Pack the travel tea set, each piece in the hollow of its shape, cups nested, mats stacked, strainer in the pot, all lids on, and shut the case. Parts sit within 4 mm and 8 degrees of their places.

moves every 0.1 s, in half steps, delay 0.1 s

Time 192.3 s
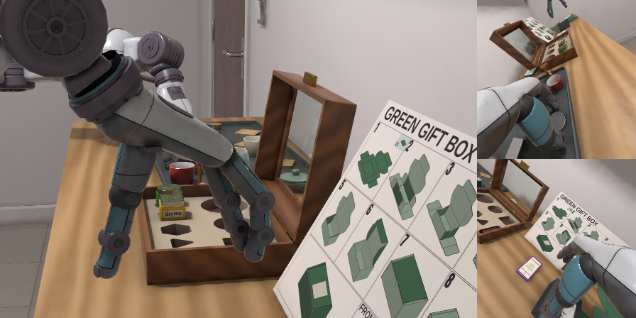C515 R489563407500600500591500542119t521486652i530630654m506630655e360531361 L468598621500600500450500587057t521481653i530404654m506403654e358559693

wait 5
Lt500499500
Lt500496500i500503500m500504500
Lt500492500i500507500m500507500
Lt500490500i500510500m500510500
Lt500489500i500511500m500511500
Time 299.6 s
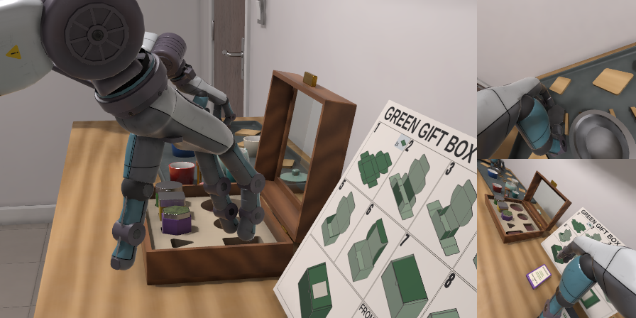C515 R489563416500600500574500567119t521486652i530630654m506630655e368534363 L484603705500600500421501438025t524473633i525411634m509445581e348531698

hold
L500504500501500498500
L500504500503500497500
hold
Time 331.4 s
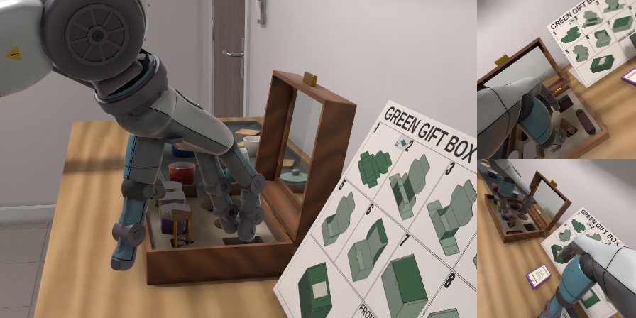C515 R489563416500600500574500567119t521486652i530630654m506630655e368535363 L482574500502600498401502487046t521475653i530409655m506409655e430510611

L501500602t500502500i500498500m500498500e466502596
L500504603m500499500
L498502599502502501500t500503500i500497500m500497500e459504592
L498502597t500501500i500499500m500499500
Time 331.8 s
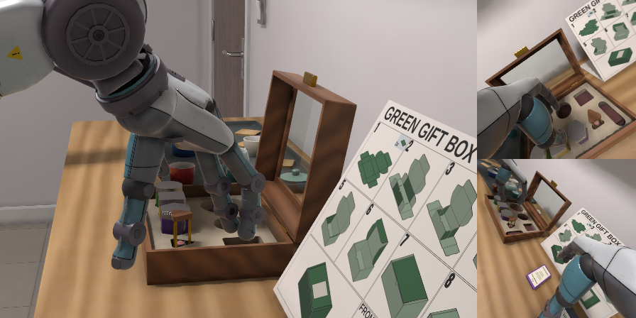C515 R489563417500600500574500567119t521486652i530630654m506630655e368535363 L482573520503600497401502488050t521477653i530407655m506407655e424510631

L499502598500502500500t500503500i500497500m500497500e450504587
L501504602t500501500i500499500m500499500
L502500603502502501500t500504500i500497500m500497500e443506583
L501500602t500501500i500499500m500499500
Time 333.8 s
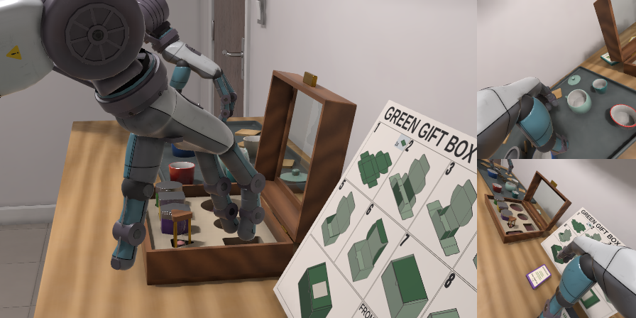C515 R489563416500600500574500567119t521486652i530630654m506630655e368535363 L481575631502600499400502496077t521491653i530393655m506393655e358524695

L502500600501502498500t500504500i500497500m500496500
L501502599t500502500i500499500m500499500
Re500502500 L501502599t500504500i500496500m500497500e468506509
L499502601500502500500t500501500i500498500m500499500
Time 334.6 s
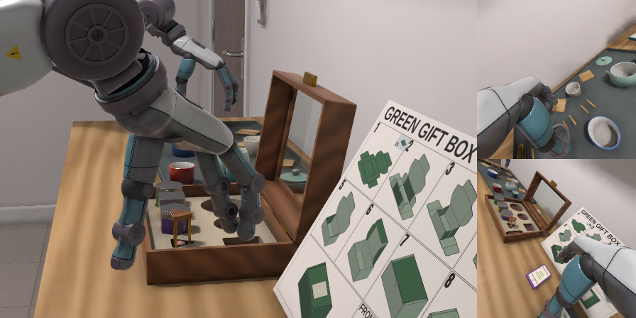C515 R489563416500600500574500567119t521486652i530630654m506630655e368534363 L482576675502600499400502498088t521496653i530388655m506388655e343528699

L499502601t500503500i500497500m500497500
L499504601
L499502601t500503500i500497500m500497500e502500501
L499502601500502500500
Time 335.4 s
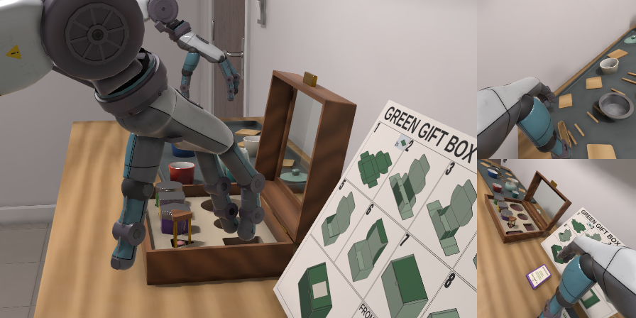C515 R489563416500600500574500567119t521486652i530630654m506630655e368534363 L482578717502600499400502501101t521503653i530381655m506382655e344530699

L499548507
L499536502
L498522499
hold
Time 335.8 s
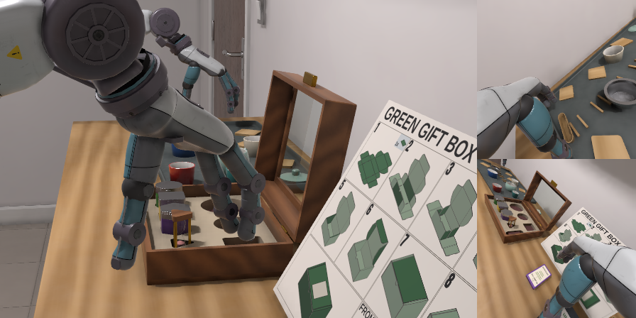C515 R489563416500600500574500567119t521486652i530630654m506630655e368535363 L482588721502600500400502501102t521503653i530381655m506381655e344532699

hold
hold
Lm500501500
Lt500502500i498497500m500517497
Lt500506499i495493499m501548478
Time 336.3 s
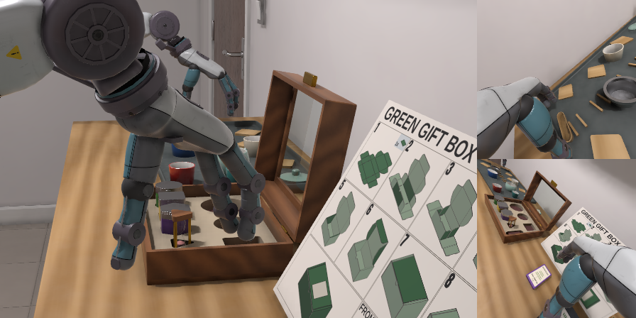C515 R489563416500600500574500567119t521486652i530630654m506630655e368535363 L482588721502600500400502501101t521503653i530381655m506382655e344532699

Lt500509499i493491498m502556455
Lt500508499i494493498m502539448
Lm502517467
hold
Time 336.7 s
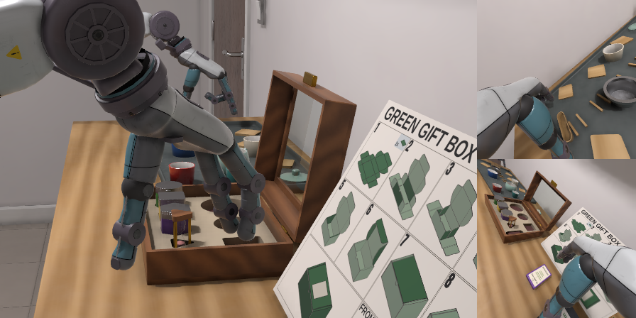C515 R489563416500600500574500567119t521486652i530630654m506630655e368535363 L482588721502600500400502501086t521513652i522371653m508442604e344532699

Lm501502492
hold
Lt500498501i500503501m500500496
L500502500
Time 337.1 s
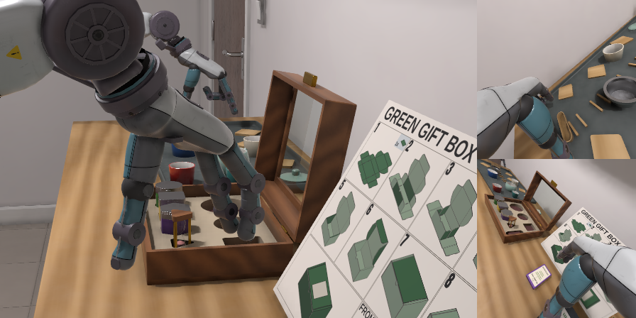C515 R489563416500600500574500567119t521486652i530630654m506630655e368535363 L482588721502600500400502501085t521513652i522370653m509445593e344532699

L500504500i500508502
L500506500t501496501
L500508500t501494501i500507501
L500510500t500494500i500505500
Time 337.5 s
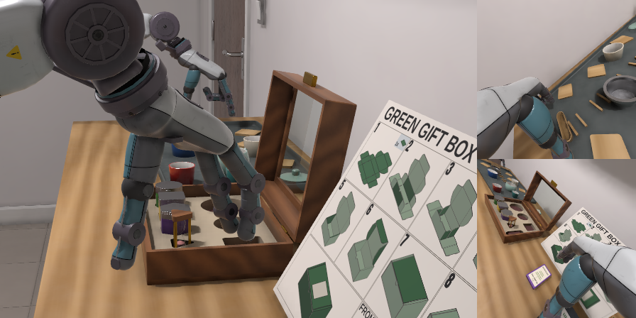C515 R489563416500600500574500567119t521486652i530630654m506630655e368535363 L482589721502600500400502501077t522509653i522378655m509446593e344533699

L500510500t500494500i500504500
L499510502t500493500i500504500
L499510502t500495500i500505500
L500508500t500496500
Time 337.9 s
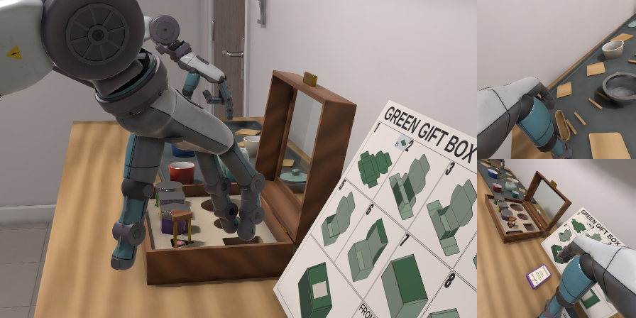C515 R489563416500600500574500567119t521486652i530630654m506630655e368535363 L481592721502600500400502501065t522500653i522385655m509446593e344533699

L502506501t500499500i500501500
L502504501t500495500i500504500m500500498
L500502500t500499500i500501500m499500500
Lt500498500i500503500m499500500
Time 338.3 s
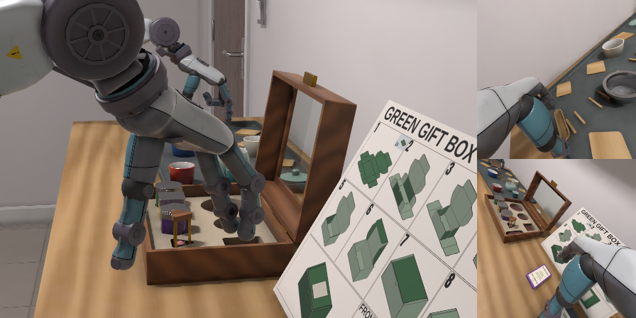C515 R489563416500600500574500567119t521486652i530630654m506630655e368535363 L482593721502600500400502501059t522496653i522389655m509446592e344534699

Lt499500500i500498500m500500501
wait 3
L500502500
L498506499
L498510499
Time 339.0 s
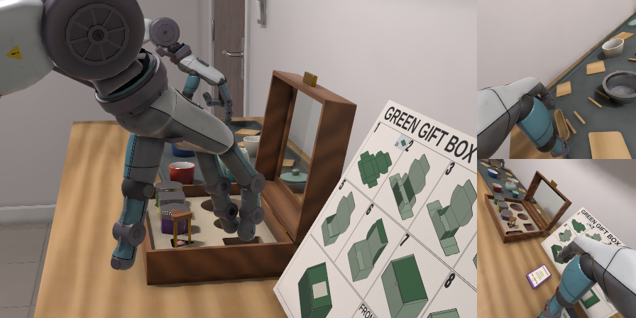C515 R489563416500600500574500567119t521486652i530630654m506630655e368535363 L482593721502600500400502501059t521496653i522388655m508446593e344534699

L498512499
L498512499
L498512499
L500510500
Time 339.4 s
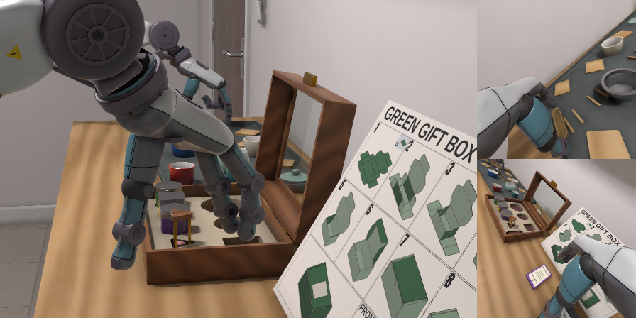C515 R489563416500600500574500567119t521486652i530630654m506630655e368535363 L481595721502600500400502501059t521496653i522388655m508446593e344534699

L500508500
L500506500
L500504500
hold
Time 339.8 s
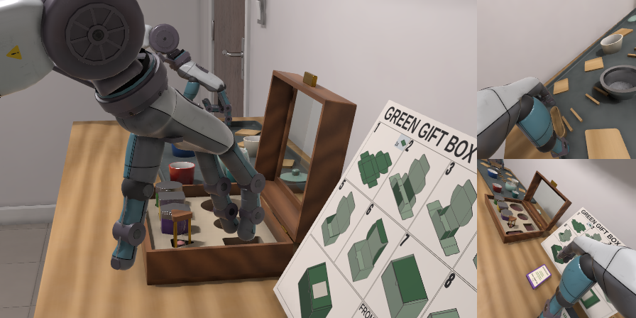C515 R489563416500600500574500567119t521486652i530630654m506630655e368535363 L481597721502600500400502501059t521496653i522388655m508446593e344535699

hold
Li499501500
Lt500496500i499504500
Li500504500
Li500504500
Lt500496500i500504500
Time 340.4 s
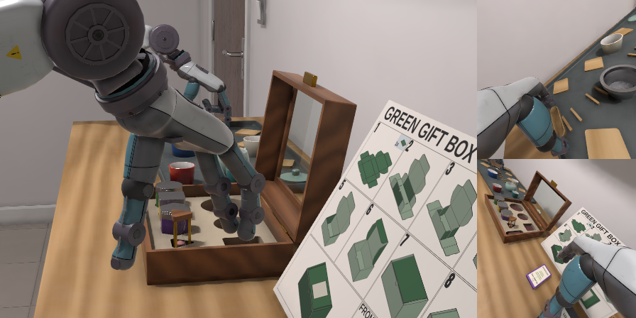C515 R489563416500600500574500567119t521486652i530630654m506630655e368535363 L481597721502600500400502501054t521493653i521391655m508446593e344535699

Li500504500
Lt500496500i500504500
Lt500496500i500504500
Lt500501500i501500500
Lt500497500i500503500m500500499
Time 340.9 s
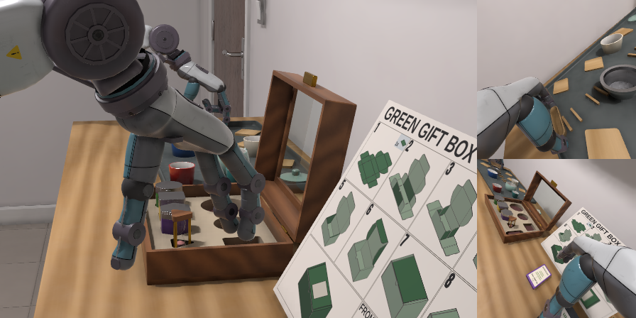C515 R489563416500600500574500567119t521486652i530630654m506630655e368535363 L481597721502600500400502501048t521489653i521396655m508446593e344535699

Lt501494500i501507500m500501496
hold
Lt500492500i500507500m500500496
Li500507500m500500496
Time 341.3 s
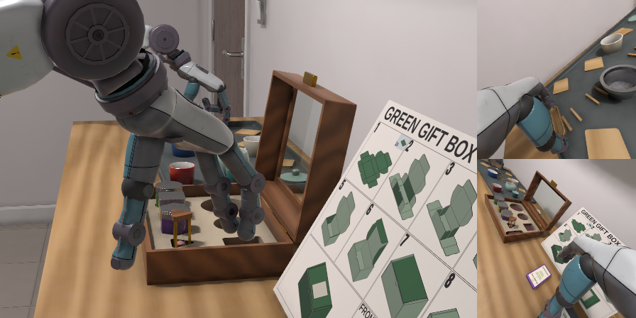C515 R489563416500600500574500567119t521486652i530630654m506630655e368535363 L481597721502600500400502501047t522489653i522397655m508446589e344535699

Lm500500496
Lm500500496
hold
L500498500m500500496
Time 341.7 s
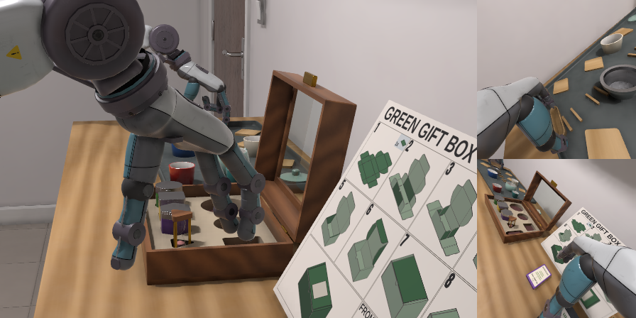C515 R489563416500600500574500567119t521486652i530630654m506630655e368535363 L481597721502600500400502501047t521489653i521397655m508446584e344535699

L500480500
L500456500m500500497e502482501
L500428500m500499498
L500410497
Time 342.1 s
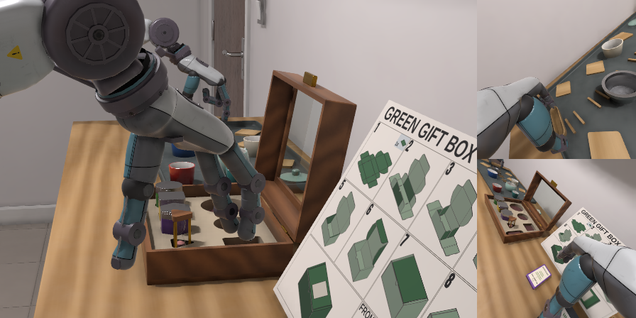C515 R489564417500600500574500567119t521486652i530630654m506630655e368535363 L481591721502600500400502501047t521489653i521397655m508446580e344533699

L502412486499498502500m500498498
L502432470
L503460442500500503500e496482499
L503486418500498503500
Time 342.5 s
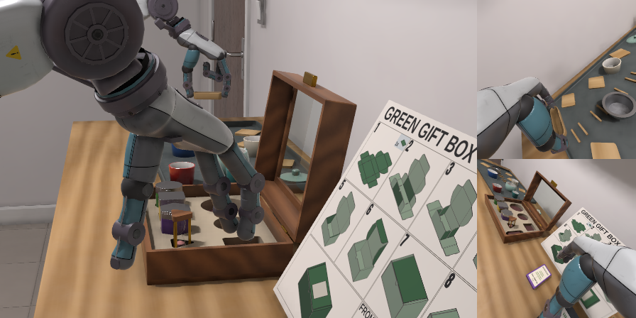C515 R489563416500600500574500567119t521486652i530630654m506630655e368535363 L481574716502600500400502500048t521489653i521397655m508444578e344529699

L502498403500498503500
L501502402499498504500
Re500502500 L504498402499498504500e505490497
L504498402499498504500
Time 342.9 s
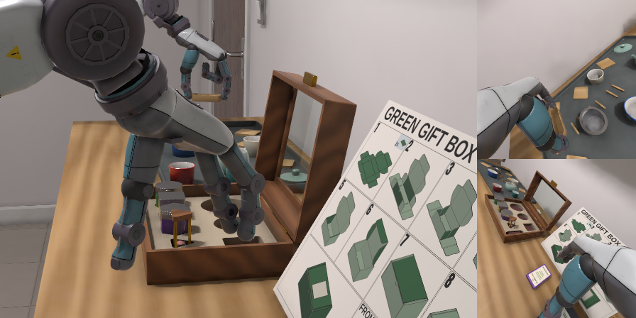C515 R489563416500600500574500567119t521486652i530630654m506630655e368534363 L482573695499600500400499498048t521489653i521397655m508444578e342528699

L504498402
L504500402499498504500e518490495
L504500402
L504498402500498503500
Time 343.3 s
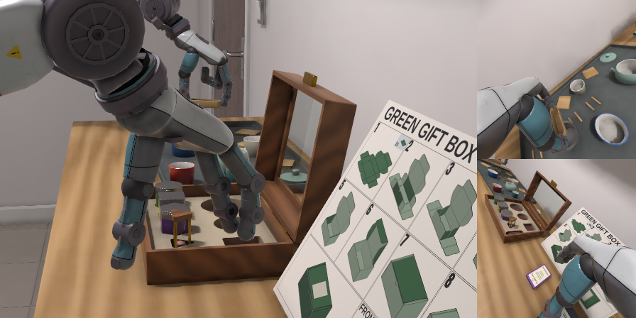C515 R489563416500600500574500567119t521486652i530630654m506630655e368535363 L482573674497600500400497497048t521489653i521397655m508444578e345526699

L502500401499498504500e529490491
L505496400
L504498402499498504500
L502502401e540482485
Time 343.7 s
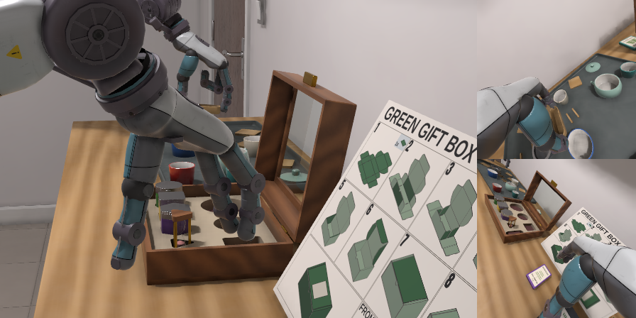C515 R489563416500600500574500567119t521486652i530630654m506630655e368534363 L482573653495600500400495495048t521489653i521397655m508444578e352523697

L502500401499498504500
L502498401
L505500400500498503500
L506500402500498503500e555484474
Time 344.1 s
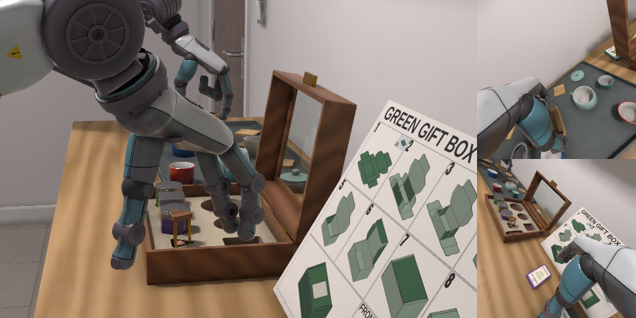C515 R489563416500600500574500567119t521486652i530630654m506630655e368535363 L483573631492600499400492494048t521489653i521397655m508444578e362520693

L505500400499498504500
L504500402e557482468
L502500401500498503500
L502500401
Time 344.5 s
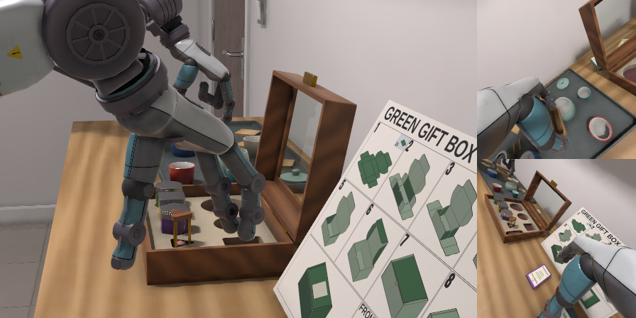C515 R489563416500600500574500567119t521486652i530630654m506630655e368535363 L483573609490600499401490492048t521488653i521397655m508444578e374517686

L501502399499498504500e561484458
L502500401
L502498401500498503500e562480448
L502500401
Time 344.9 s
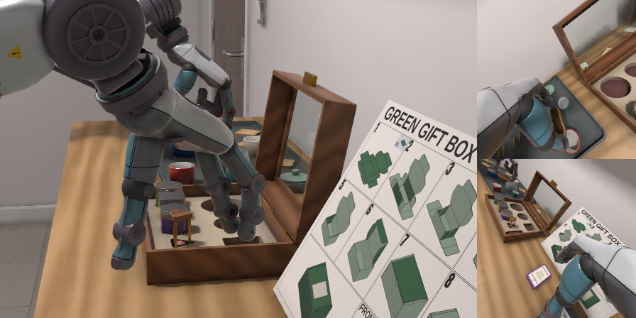C515 R489563416500600500574501567119t521486652i530630654m506630655e368534363 L483573587488599499401488491048t521488653i521397655m508444578e388514677

L504496402500498503500
L504496402499498504500e560482438
L501500402
L501500402499498502500
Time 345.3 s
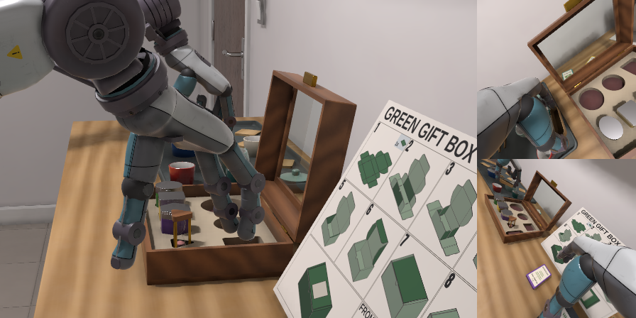C515 R489563416500600500574501567119t521486652i530630654m506630655e368535363 L484573566485599498402485489048t521488653i521397655m508444578e401510664

L502500401499498502500e555488428
L504500402500498503500
L504498402500498503500
L501500402500498503500e549492418
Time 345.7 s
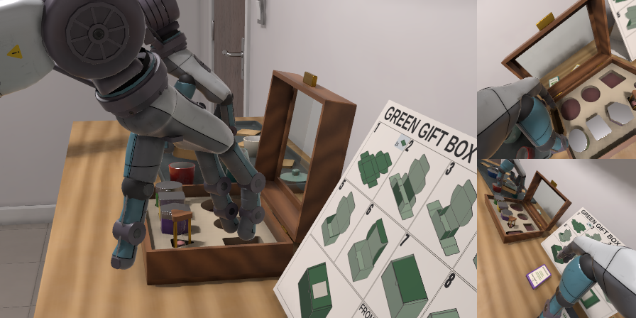C515 R489563416500600500574501567119t521486652i530630654m506630655e368535363 L484572544483599498402483487048t521488653i521397655m508444578e413508648

L501500402499498502500
L502498401499498502500e540492415
L502500401499498502500
L502498401499498502500
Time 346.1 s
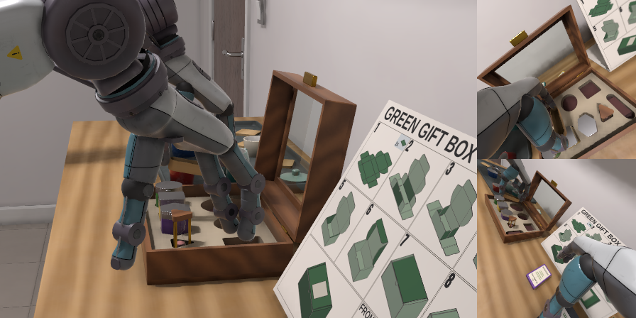C515 R489564417500600500574501567119t521486652i530630654m506630655e368535363 L484572523481598497403481486048t521488653i521397655m508444578e423507630

L502498401500498503500e530494412
L502500403500498503500
L504500402499498502500
L503506406499498502500e520504408
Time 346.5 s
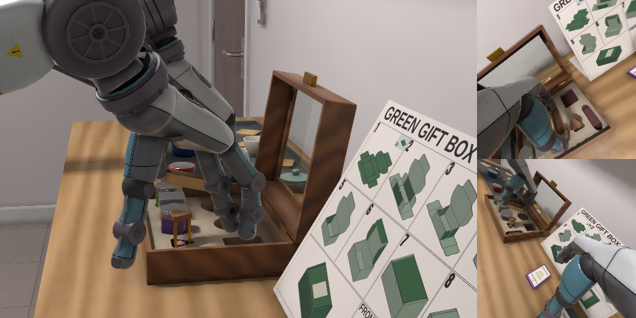C515 R489563416500600500574501567119t521486652i530630654m506630655e368534363 L484572501479598497404479484048t521488653i521397655m508444578e430506610

L502516419500498500500
L500534439500498500500
L501554469
L501564490e508534491
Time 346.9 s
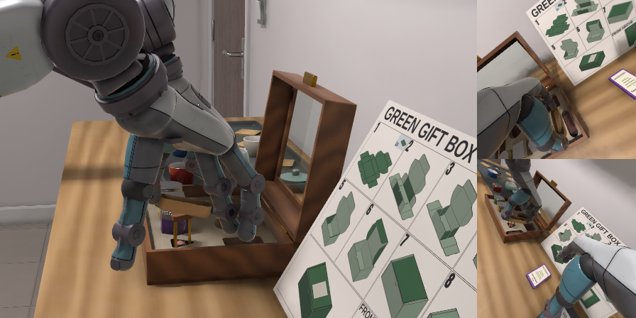C515 R489563416500600500574500567119t521486652i530630654m506630655e368535363 L485577485478597497404477483048t521488653i521397655m508444578e433509593

L502558501
L502540501
L500520500
L498506499
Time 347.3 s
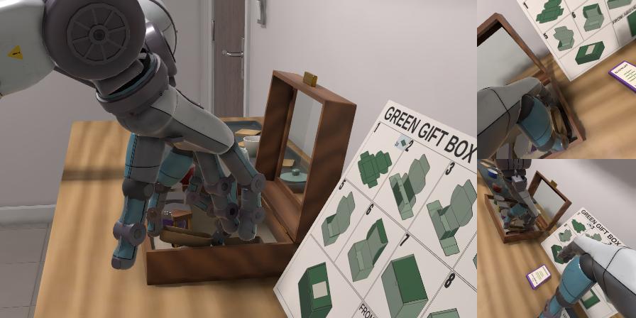C515 R489563417500600500574500567119t521486652i530630654m506630655e368535363 L485588485478597497404477483048t521488653i521397655m508444578e434515592

hold
hold
hold
L502500501
L503502503
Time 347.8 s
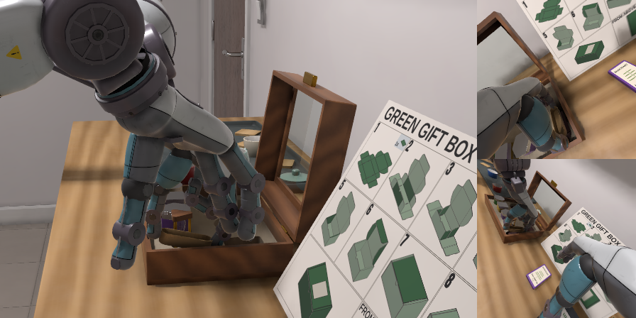C515 R489563416500600500574500567119t521486652i530630654m506630655e368535363 L485588485478597497404478483048t521488653i521397655m508444578e435516592

L503504503
L502504501e500496497
L501504498
L501504498
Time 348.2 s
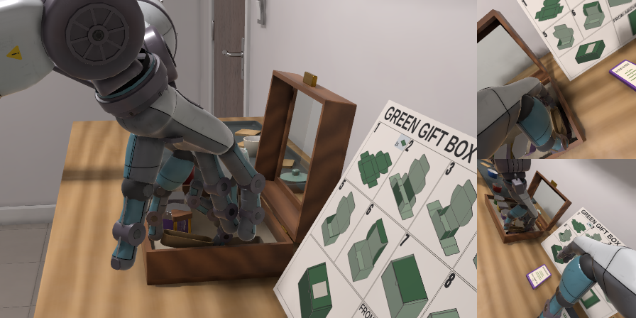C515 R489563416500600500574500567119t521486652i530630654m506630655e368535363 L485589485478597497404478483048t521488653i521397655m508444578e435516592

L500506500
hold
L500500500
hold
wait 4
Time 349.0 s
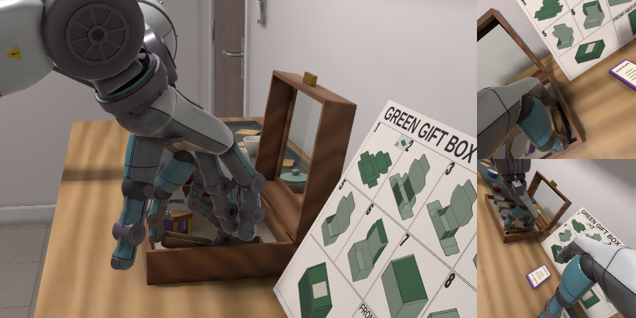C515 R489563416500600500574500567119t521486652i530630654m506630655e368535363 L485590485478598497404478483048t521489653i521397655m508444578e435516592

hold
Lt500497500i500503500
Lt500501500i500499500
L500498500
Li500499500
Lt500501500i500499500
Lt500502500i500498500
Lt500506500i500494500m500500502
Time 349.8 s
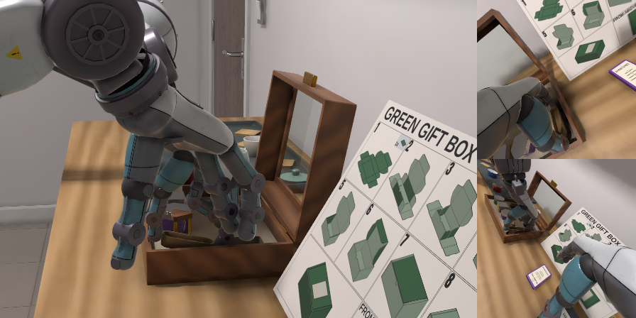C515 R489563416500600500574500567119t521486652i530630654m506630655e368535363 L485590485478597497404478483051t521490653i521395655m508444578e435516592

Lt500505500m500501507
Lt500503500
Li501498500m500500507
Lm500500507
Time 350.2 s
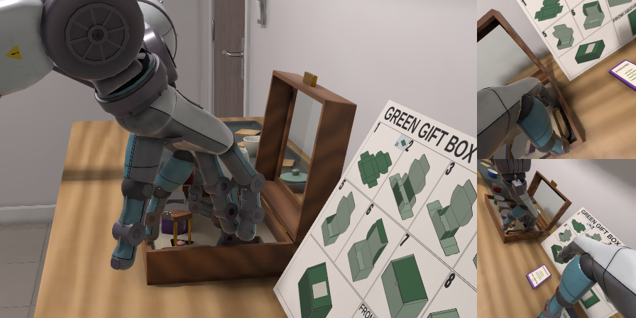C515 R489563416500600500574500567119t521486652i530630654m506630655e368535363 L485589485478598497404478483057t521495654i521390655m508445585e435516592

Lm500501506
Lm500501505
hold
hold
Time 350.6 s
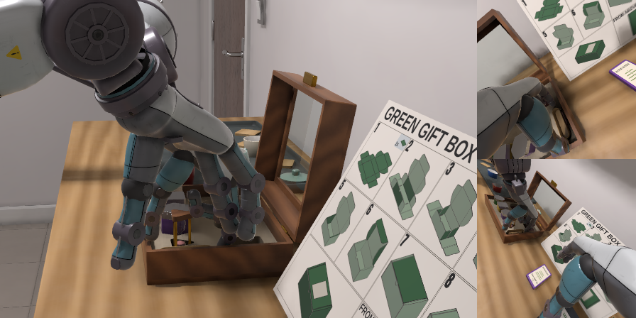C515 R489563416500600500574500567119t521486652i530630654m506630655e368535363 L485589485478598497404478483057t521495653i522390655m508446592e435516592

L500490500
L500474500
L500458503500502497500
L500448506500502494500
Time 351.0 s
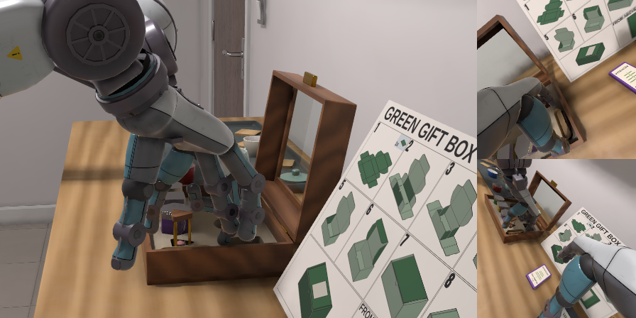C515 R489563416500600500574500567119t521486652i530630654m506630655e368535363 L485586485478598497404478483058t521495653i522389655m508446593e434514592

L498450509501504490500
L499456510502506486500e490462515
L499468510502506489500
L500476506502504491500
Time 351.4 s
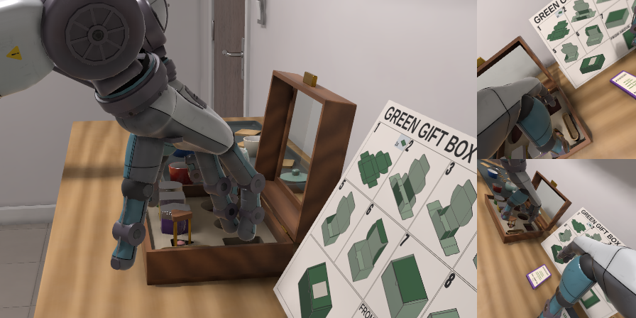C515 R489563416500600500574500567119t521486652i530630654m506630655e368535363 L486576487487599498402487486058t521495653i522389655m508446593e433508595

L500488503501502496500
hold
hold
hold
hold
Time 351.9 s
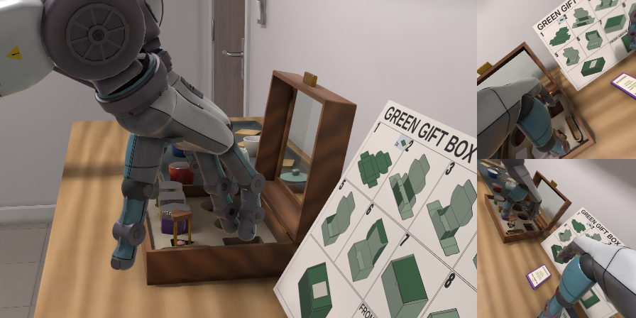C515 R489563416500600500574500567119t521486652i530630654m506630655e368535363 L486573488489599499401489488058t521495653i522389655m508446593e432505596

Lt501502500i501497500m500500505
Lt500507500i503491500m499496524
Lt500514499i506489500m498471550
Lt500515499i507489500m498442552
Lt501511498i505492499m499432533
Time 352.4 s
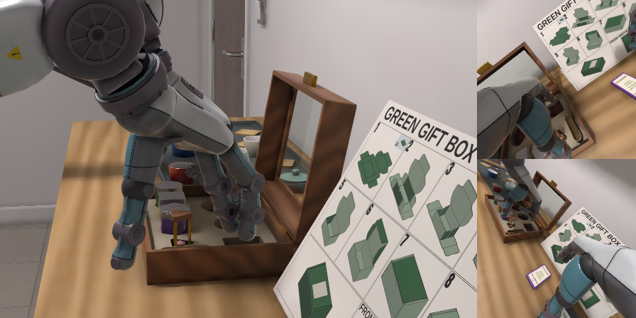C515 R489563416500600500574500567119t521486652i530630654m506630655e368535363 L486573488489599499401489487081t521506653i526379655m507431634e432505596

Li502494499m500453511
Lm500477501
Lt500501500
Li500497499
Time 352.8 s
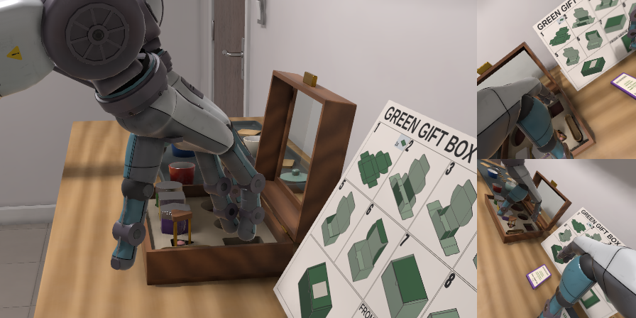C515 R489563416500600500574500567119t521486652i530630654m506630655e368535363 L486573488489599499401489487119t522513651i530373654m506371655e432505596

L500500506t500498501i500499500m500501500
L499498526498504499500t500498501
L499498550500506497500t500495502i500503501m500502500
L498498575500508497500t500496501m500499500e484494576
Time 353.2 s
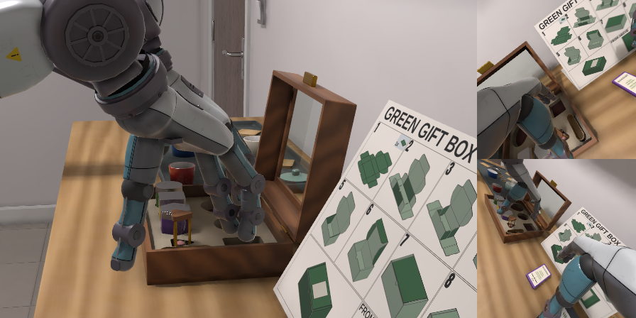C515 R489564416500600500574500567119t521486652i530630654m506630655e368535363 L486573491490599499401490489119t521512652i530372654m506371655e432506599

L497496591500510497500t500491502i500504501m500501500
L495496597498510496500t500498500i500501500m500502500
L495498597498510496500t500496500i500502500m500505500e468502600
L496498598501512496500i500503499m500508499
